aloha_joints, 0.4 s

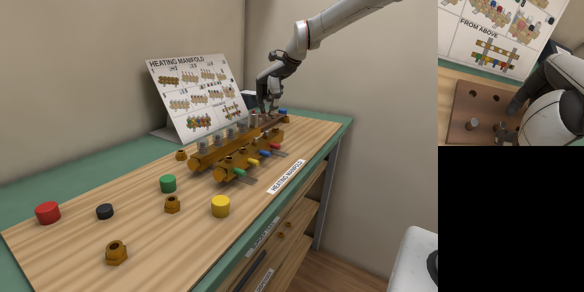R joints 27 19 91 -1 39 -24, 684 -277 72, 0 0 -100, 94 -33 0, 13, tips 22 42 177, 22 91 178, 9 61 105, -14 57 94, -30 56 84. Torso joints 325. Base. Camera 209 499 321, 63 -66 -41, -73 -68 -2
[0.479, 0.333, 1.586, -0.016, 0.683, -0.422, 0.09, 0.022, 0.042, 0.177, 0.022, 0.091, 0.178, 0.009, 0.061, 0.105, -0.014, 0.057, 0.094, -0.030, 0.056, 0.084, 0.325, 0.000, 0.000, 0.000]

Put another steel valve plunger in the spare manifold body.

[0.479, 0.342, 1.612, 0.004, 0.643, -0.420, 0.09, 0.022, 0.042, 0.177, 0.022, 0.091, 0.178, 0.009, 0.061, 0.105, -0.014, 0.057, 0.093, -0.030, 0.056, 0.084, 0.325, 0.000, 0.000, 0.000]
